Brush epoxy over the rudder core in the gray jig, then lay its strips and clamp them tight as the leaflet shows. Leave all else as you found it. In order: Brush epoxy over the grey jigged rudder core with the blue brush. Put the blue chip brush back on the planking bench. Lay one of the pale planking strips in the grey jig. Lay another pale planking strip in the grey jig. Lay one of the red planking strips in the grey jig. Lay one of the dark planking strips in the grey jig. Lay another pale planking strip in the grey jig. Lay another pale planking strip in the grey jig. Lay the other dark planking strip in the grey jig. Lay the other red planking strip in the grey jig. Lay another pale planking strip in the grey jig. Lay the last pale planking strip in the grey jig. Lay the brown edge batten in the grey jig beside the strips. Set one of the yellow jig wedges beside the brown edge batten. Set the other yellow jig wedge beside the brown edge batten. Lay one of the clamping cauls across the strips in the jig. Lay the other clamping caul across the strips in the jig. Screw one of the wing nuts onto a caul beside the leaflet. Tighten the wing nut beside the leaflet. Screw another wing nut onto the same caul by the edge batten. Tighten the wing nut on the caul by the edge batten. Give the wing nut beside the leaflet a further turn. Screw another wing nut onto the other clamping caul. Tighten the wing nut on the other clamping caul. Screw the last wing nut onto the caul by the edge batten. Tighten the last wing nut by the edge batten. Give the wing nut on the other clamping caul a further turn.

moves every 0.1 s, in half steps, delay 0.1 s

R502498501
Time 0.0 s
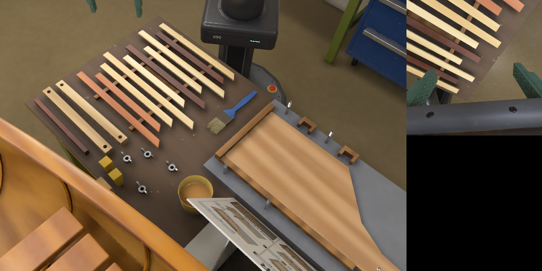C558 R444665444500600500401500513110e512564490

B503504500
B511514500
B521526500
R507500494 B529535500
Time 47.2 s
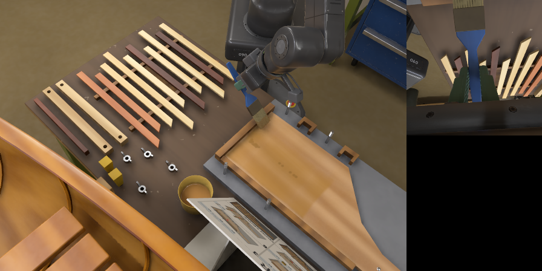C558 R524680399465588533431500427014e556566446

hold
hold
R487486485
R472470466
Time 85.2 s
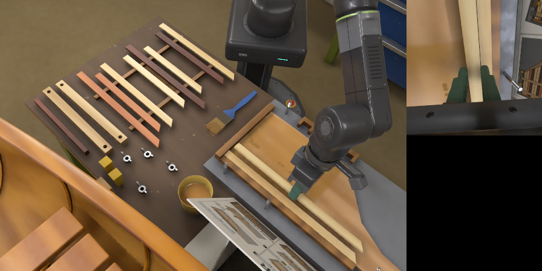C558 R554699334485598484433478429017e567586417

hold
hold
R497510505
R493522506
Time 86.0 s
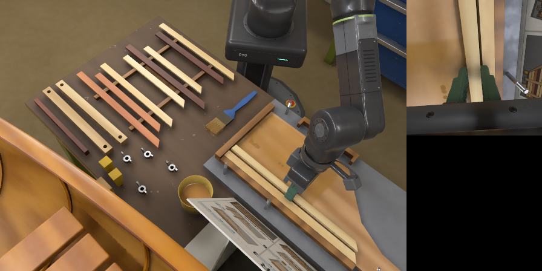C558 R553703335485597483433478430017e566586416

hold
hold
R500500500
hold
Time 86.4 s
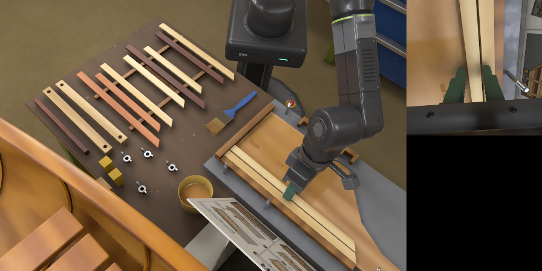C558 R552703335485597484433478430023e566587416

hold
hold
R498498499
R495498497
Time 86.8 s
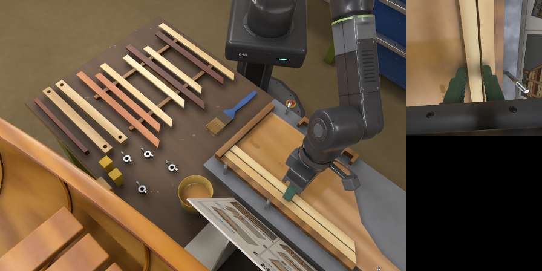C558 R553703335485597484433478429023e566587415

R493498498
R493498498
R499498502
R504496507
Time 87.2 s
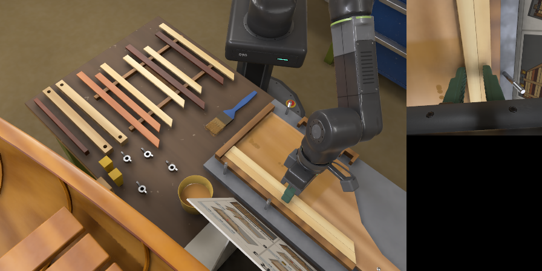C558 R552703334485597484433478429024e566587415

R499482513
R493468512
R491468511
R494478508
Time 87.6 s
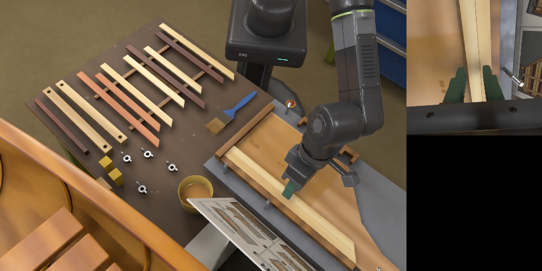C558 R551699336485597483433478430023e565584418

R497488505
R499494502
hold
hold
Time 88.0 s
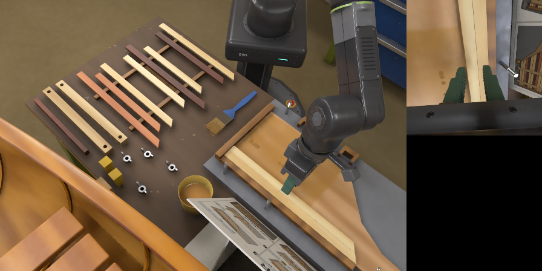C558 R551696337485597483433478430023e565583419

R478500519
R453500538
R431498557501500498500
R419498566503500497500
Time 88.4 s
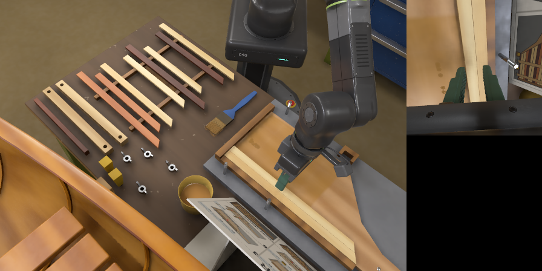C558 R544697342485598484433478429023e560580423

R416498569503500497500
R416498569505500496500
R414500572505500496500
R414500570505500496500
